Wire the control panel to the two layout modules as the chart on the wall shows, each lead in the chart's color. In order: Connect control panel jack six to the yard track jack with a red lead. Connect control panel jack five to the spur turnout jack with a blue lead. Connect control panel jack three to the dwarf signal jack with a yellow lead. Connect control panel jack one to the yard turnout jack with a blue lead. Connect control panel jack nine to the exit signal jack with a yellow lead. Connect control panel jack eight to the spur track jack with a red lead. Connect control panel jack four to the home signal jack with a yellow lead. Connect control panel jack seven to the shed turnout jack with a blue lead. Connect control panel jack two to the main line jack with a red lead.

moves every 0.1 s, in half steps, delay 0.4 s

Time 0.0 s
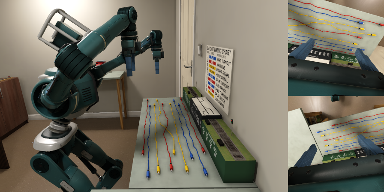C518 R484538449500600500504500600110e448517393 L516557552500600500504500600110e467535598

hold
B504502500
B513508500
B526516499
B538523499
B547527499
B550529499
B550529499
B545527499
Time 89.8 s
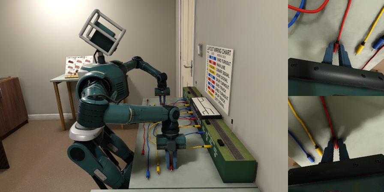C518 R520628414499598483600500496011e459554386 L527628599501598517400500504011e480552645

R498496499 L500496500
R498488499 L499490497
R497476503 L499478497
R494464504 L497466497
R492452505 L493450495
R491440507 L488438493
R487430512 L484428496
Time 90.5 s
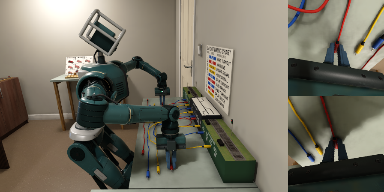C518 R519627414499598483600500496010e457554386 L526627599501598517400500504011e480552645

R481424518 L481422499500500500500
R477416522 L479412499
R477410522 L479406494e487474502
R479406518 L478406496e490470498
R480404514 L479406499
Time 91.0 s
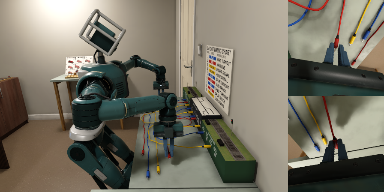C518 R517611417500598483600499496010e454552385 L524611598501599517400501504005e475549647

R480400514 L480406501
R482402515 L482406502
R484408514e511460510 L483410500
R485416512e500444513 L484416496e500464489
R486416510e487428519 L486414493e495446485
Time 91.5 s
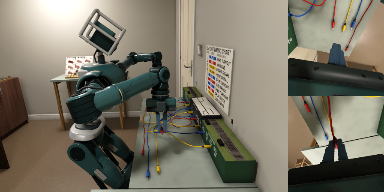C518 R511586422500598483600499496010e454547385 L518586597502599517400501504000e472542647

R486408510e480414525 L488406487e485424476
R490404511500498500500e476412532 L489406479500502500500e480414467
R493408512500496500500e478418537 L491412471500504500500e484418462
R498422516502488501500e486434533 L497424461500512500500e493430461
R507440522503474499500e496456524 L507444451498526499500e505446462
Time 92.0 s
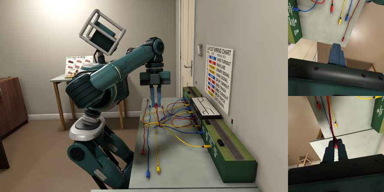C518 R506562425499598483600500496010e452531390 L514561596501599517400501504000e471530643

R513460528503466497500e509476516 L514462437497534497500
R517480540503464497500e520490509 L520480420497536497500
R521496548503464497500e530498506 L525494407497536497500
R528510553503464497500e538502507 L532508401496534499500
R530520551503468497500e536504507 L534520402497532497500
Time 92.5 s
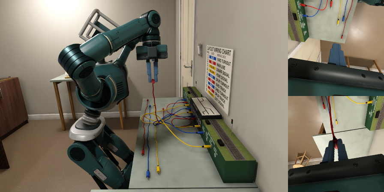C518 R506541430502599484600499510010e450516397 L513541586504599516402501518000e470512633

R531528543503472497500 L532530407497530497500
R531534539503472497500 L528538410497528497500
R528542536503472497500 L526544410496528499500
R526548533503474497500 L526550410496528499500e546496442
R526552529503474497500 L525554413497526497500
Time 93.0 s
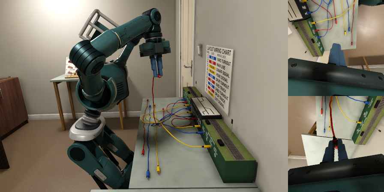C518 R512542442509599488591496540010e459516400 L521542561511599511412504547000e482505618

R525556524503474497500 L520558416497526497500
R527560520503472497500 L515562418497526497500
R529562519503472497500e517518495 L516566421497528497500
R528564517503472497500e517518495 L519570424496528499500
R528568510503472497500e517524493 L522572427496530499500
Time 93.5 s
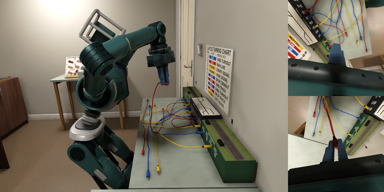C518 R520555451514599493578493562010e465519400 L527555537515599506427507568000e494505602

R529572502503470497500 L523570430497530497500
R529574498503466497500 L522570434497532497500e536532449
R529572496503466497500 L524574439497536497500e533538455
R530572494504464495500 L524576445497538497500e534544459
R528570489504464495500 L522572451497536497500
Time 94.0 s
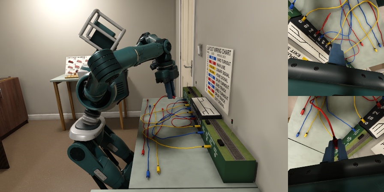C518 R528572455517598500559489580010e470525398 L532573516517599500448509585000e506511587

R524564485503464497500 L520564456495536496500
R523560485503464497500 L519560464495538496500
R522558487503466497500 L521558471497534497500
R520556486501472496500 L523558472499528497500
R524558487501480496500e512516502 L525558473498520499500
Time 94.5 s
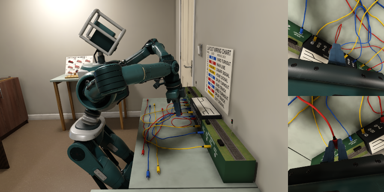C518 R535592453519598509529485594010e473535395 L538592501518598492478512597000e515523576

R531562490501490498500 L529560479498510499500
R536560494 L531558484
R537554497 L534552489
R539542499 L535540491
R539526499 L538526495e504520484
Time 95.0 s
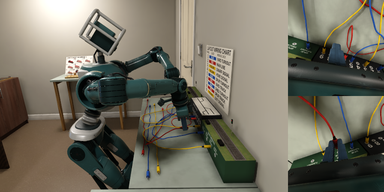C518 R542608450518597516504483598010e476541394 L544608493516598485504514599000e520535571

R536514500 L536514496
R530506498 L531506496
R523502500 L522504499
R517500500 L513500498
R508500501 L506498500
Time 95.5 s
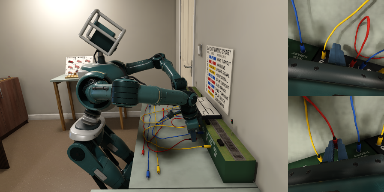C518 R552619449518597516504483599010e485544399 L554619490517598485504514599000e521543566

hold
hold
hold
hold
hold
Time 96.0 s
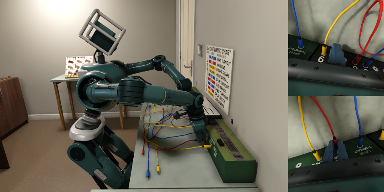C518 R557620449518597516504483598010e487544401 L558619490517597485504514599000e522544565

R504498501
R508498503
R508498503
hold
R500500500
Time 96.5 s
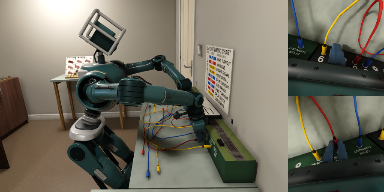C518 R557620449518597516504483598010e487544401 L558619490517597485504514599000e522544565

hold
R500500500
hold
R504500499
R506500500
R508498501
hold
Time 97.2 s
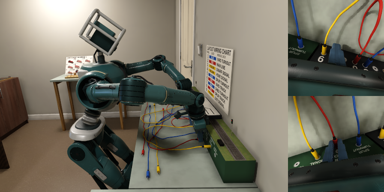C518 R558620450518597516504483598010e488544401 L558619490517597485504515599000e522544565

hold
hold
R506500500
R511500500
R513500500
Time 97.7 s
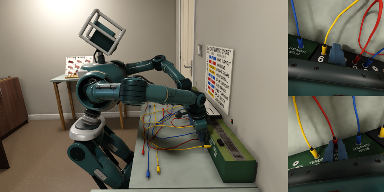C518 R559619450518597516504483599010e489544402 L558619490517597485504514599000e522544565

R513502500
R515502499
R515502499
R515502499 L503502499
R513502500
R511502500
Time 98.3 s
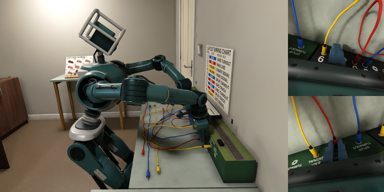C518 R560619450517597516504483599010e490544403 L558619490517597485504514599000e522544565

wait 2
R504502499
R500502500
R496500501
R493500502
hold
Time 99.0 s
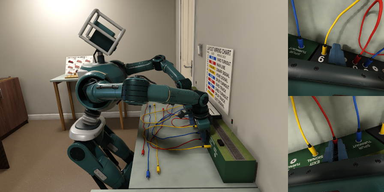C518 R561619450517597516504483599010e490545403 L558619490517597485504515599000e522544565

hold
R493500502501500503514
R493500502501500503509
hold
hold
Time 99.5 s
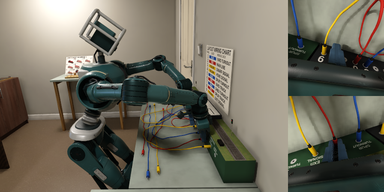C518 R561619450519597516504483599011e490545403 L558619490517597485504514599000e522544565

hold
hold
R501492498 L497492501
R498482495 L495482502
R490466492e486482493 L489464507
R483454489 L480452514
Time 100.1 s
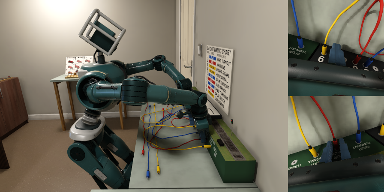C518 R560619450518597516504483598020e490545402 L558619490517597485504515599000e522544565

R474446484500504500500 L473444526500496500500
R466448481500508500500 L471444538502490501514
R468456482497520501500 L474454542501480503507
R474464484497530503504 L479468541501470503508
R476470485496534505500 L482478543503466503500
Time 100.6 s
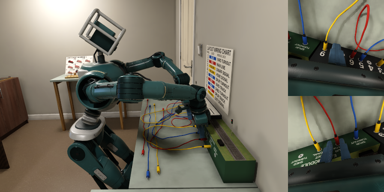C518 R557610447518597516505483598020e484541399 L554609493517597485503515599000e521537570

R472474483496536505497 L484480545503464503503
R469478480497536503500e475486493 L482480549503464503500
R470482478497536503500 L483480553503464503504e481468529
R468484476499536504500e475504487 L481484557503464503500
R465484473499536504500e475514482 L480490561503464503500
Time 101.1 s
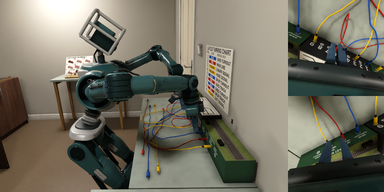C518 R549600443519598509531486594021e477538396 L548600505519598491477513596008e517528579

R462488471496536505500e472514483 L482496562503464503500
R462492471496536505500 L482496562503464503505
R460494470497536503500 L479498563503464503500
R460496470497534503504 L476498561503464503503
R458498470496536505500 L475502563503464503500
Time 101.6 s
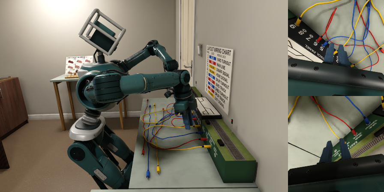C518 R540596436518598500561489579020e469538392 L543597520518598500446510583012e512521589

R456500469496536505500 L477506564503466503500
R455502471497536503497 L479506565503466503500e478488537
R459504472497534503500 L478508560503464503500e477490534
R461506473497536503500 L481512559503464503500
R463508474497536503500 L483516560505464504505
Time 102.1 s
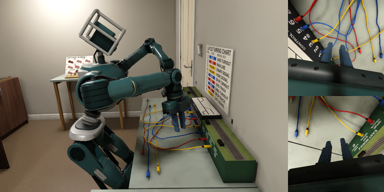C518 R529595428513599492584494554024e461542388 L537597537514599507421507561020e507518601

R465510474496536505500 L484516556504464501500
R466512475498536506500 L482520549504464501497e490514533
R470514478499536504500 L482524543503464503500e497526533
R470516478497534503500 L483528541503466503500e499528532
R470520478497526503500 L482536543503474503500e499536538
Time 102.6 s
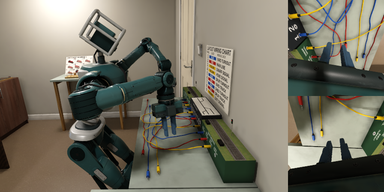C518 R518596420506599486597497524021e453548385 L532600553508599514405503531025e502517610

R470524478497518503500 L484542543502482501500e496544541
R473528482 L486548539e496554541
R478530485500502500500 L488550532e498550533
R486528491 L493546519e504536518
R492522497 L497538509e507530509
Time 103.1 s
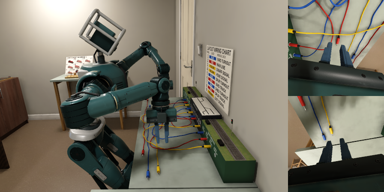C518 R510601414499598483600500497021e447554384 L527609565502599517400501505022e501526620

R498516499 L497528503e506528506
R500508500 L498518499e505522504
R500504500 Le504512501
hold
hold
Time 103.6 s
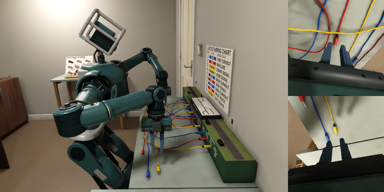C518 R506608412499598483600500496021e442559384 L525620570502599517400501504022e501536625

hold
L502510505
L504520508
L502524507
L501524503
L501520503
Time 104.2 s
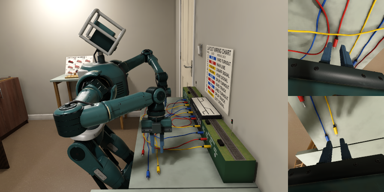C518 R506608412499598483600500496021e442558384 L525621570502598517400501504022e502538626

L501516503
L501508503
L500504500
hold
hold
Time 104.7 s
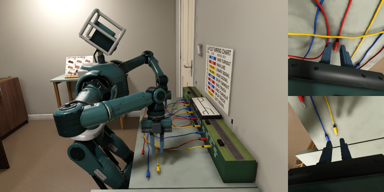C518 R506608412499598483600500496021e442558384 L526627571502598517400501504022e503541626

L499500497500500500496
L499500497500500500478
hold
hold
hold
hold
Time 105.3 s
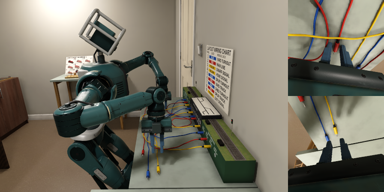C518 R506608412499598483600500496021e442558384 L526628571502599517400501504018e503542626

hold
L500496500
L501486498
L497472497
L494456494
L487440489
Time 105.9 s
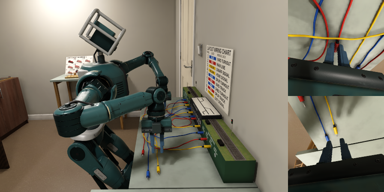C518 R506608412499598483600500496021e442558384 L526628571502599517400501504011e503541626

L481428489e482462502
L476416489e478458503
L474406490e473458503
L474400489e473458503
L474400489e475458499
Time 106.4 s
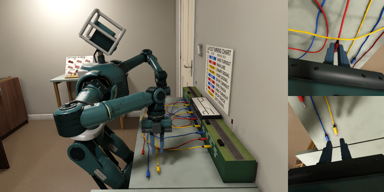C518 R506608412499598483600500496021e442559384 L523615569502599517400501504011e500535627

L473400486e476458496
L474404484e478458490
L475408476e483456481
L478412467e491456471
L482422449499504502500e501454456
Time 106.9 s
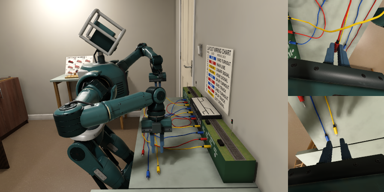C518 R506608412499598483600500496021e442559384 L516588565502599517400501504011e493524627

L487434436499510502500
L492450427498522499500
L498466423497532497500
L502482418497536497500
L505494415497538497500e527484431
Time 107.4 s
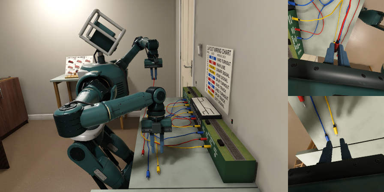C518 R506608412499598483600500496021e442559384 L511566554502599517400501508011e491512618

L511510412496538499500e528492429
L516522410496538499500e533502427
L521534412497538497500e537512428
L525542413495538496500e536518430
L530550417495536496500
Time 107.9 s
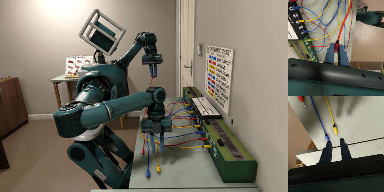C518 R506608412499598483600500496021e442559384 L511562532509599513408503540011e498507599

L539556423497536497500
L546562432497538497500
L553566441494538498500
L557570455495538496500
L557568465497536497500
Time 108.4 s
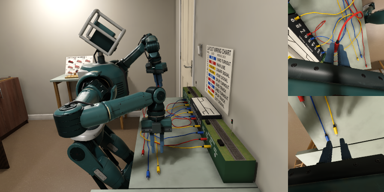C518 R506608412499598483600500496021e442559384 L519573509515599507427506568011e508513580

L556564474497538497500
L554562479497538497500
L549560484497538497500e517540495
L540556485497536497500
L533550486495536496500
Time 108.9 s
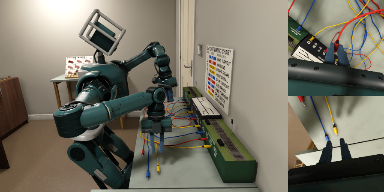C518 R506608412499598483600500496021e442559384 L533591497517598498456510589011e516526572

L528546489497538497500
L522542491497536497500
L518540492497530497500
L524546492498518499500
L534554493
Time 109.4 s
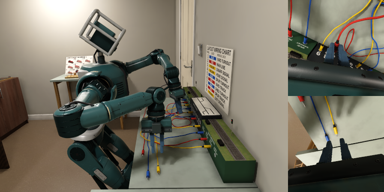C518 R506608412499598483600500496021e442559384 L543605493517598489489513599011e520537571

L543546494
L544530497
L537512497
L529504498
L520498497
